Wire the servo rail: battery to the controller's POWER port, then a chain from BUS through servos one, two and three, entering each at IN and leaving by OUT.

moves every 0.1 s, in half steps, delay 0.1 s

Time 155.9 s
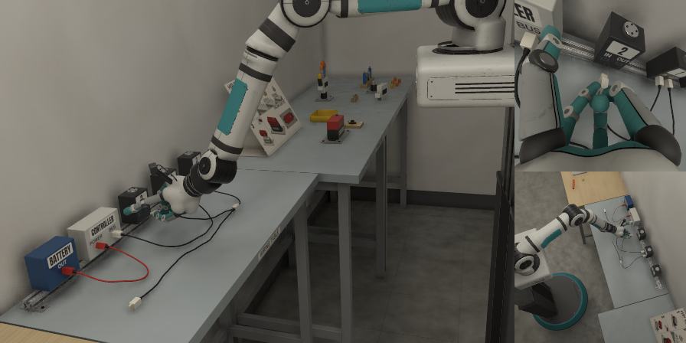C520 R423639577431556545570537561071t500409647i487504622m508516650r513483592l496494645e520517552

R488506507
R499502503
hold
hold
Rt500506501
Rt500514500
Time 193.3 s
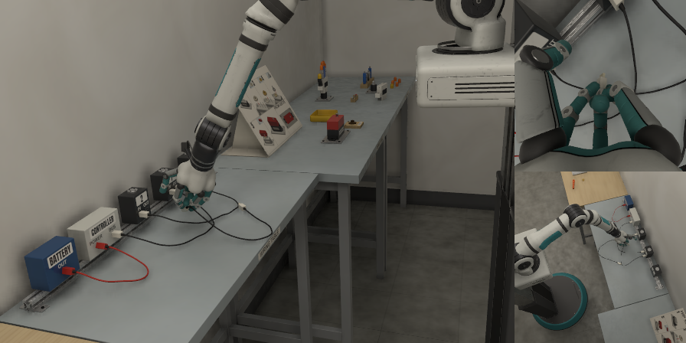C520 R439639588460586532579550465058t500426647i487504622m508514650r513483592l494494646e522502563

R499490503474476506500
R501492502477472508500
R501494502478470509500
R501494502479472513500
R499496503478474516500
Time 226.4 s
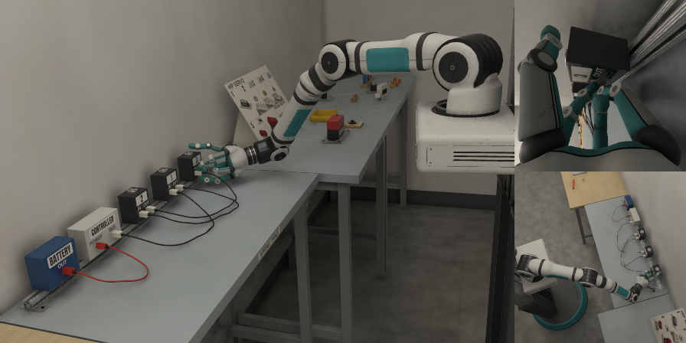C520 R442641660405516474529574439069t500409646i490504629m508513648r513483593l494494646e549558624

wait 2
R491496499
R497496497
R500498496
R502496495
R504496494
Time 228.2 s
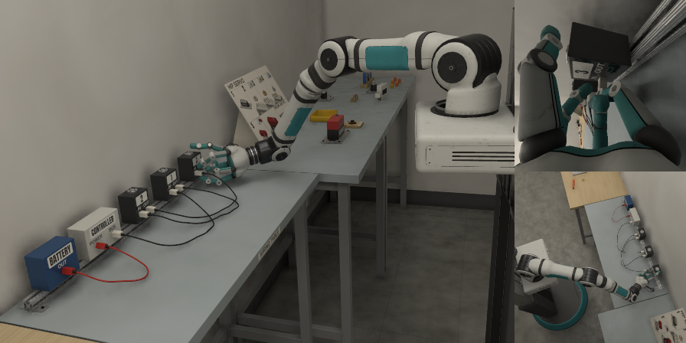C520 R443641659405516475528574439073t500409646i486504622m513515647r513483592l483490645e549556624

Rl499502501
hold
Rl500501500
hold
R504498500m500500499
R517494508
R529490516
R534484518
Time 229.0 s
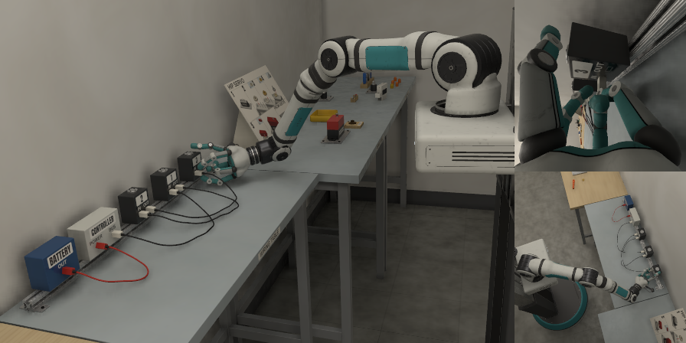C520 R444641660405516475528574439072t500409646i486504622m512516646r513483592l481494647e550555625

R537478515
R541462504
R548446495
R549432483
R548424475
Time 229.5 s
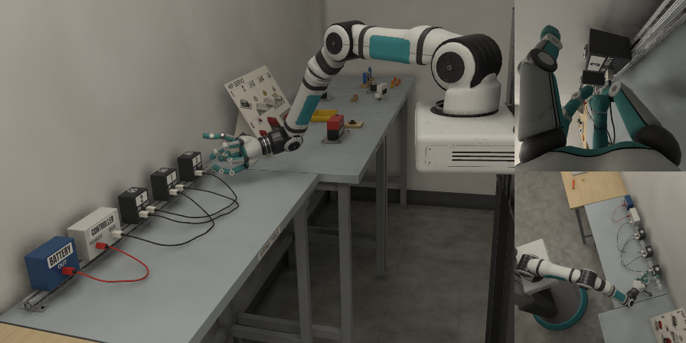C520 R455633663404516475528574439073t500409646i486504622m512516646r513483592l481494647e554544628

R544422471
R538428473
R530442479
R522460484
R512478493
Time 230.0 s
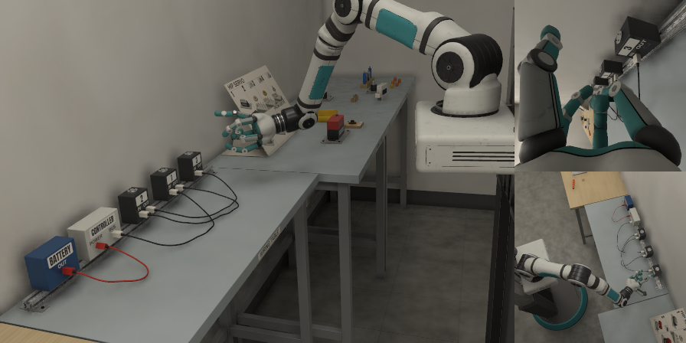C520 R466614657404516475528574439073t500409646i486504622m512516646r513483592l481494647e560521625

hold
hold
R501498497
Ri504499508m507510500r499501511l488496500
Ri518494517m507511500r497504516
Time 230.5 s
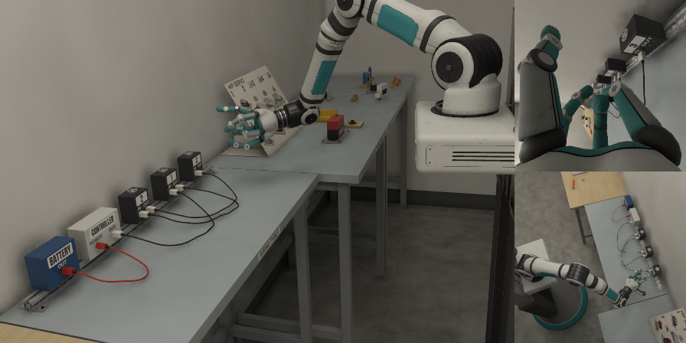C520 R467612656405516475528574439073t500409646i486504622m512516646r513483592l481494647e561519624

Ri516495513m515521506r494508520l475492506
Ri516495511m515521505r493510520l475492505
Ri522493513m515522503r492511519l475492503
Ri522493512m516522500r491513518l474492500
Ri524492510m516522497r489514516l474492497
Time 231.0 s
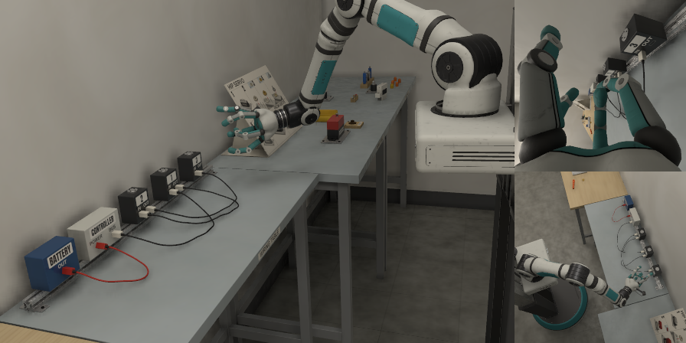C520 R467612656405516475528574439085t500409646i508497641m530542651r505493619l451484652e561519624

Ri525492507m514519496r488516515l476493496
Ri525492505m511515496r487517513l482494496
Ri526491502m507510497r487518511l487496497
Ri526491500m505507498r486519509
Ri526491497r485520507
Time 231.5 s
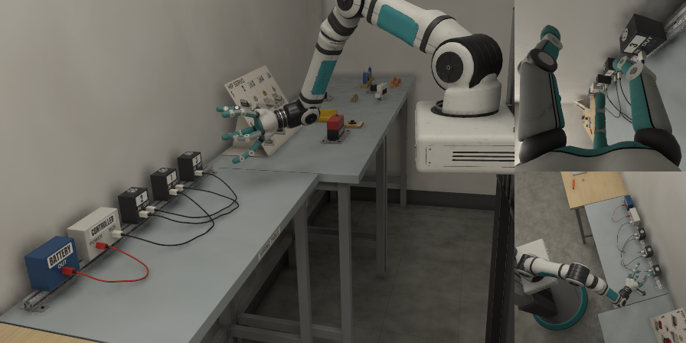C520 R467612656405516475528574439115t500409646i546485654m550569647r488516642l418473648e561519624

Ri526492495r485521505
Ri523493494r485521503
Rt500501500r484522500
Rr484522498
Ri503499498r488517497
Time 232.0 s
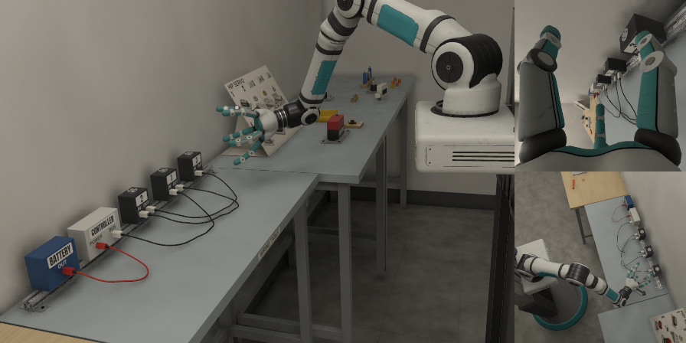C520 R467612656405516475528574439144t500409646i583473648m553573646r465547650l415473647e561519624

Rr491512498
Rr494509498
Rr495507499
Rr496506499
Rr497505499
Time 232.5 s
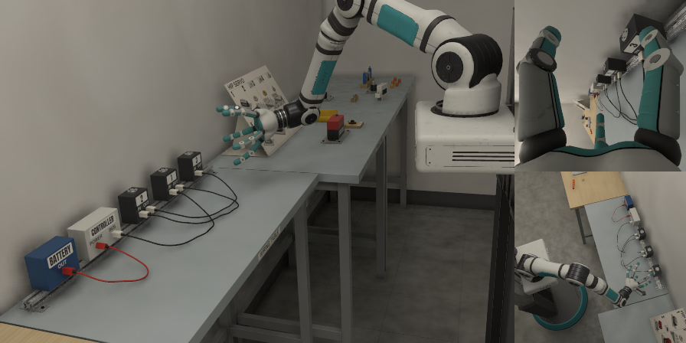C520 R467612656405516475528574439158t500410646i585472646m553573646r450568647l415473647e561519624

hold
Rr499501500
hold
hold
hold
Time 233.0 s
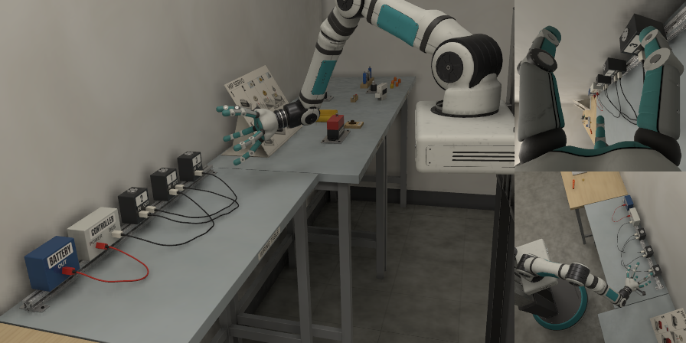C520 R467612656405516475528574439158t500410646i586472646m553573646r447573646l415473647e561519624

done
